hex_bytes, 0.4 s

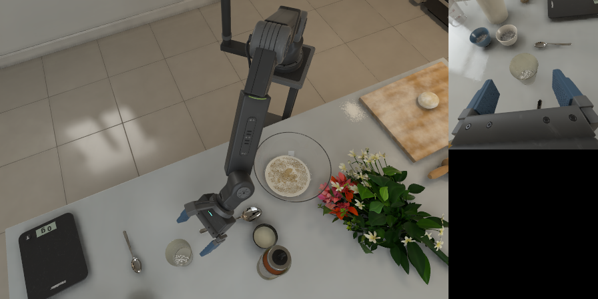R -100 753 145, -65 57 -51, -61 1 79, 94. Camera 900, -3 89 46, 100 3 0

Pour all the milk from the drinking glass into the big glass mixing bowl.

86A7FC73480181880E000
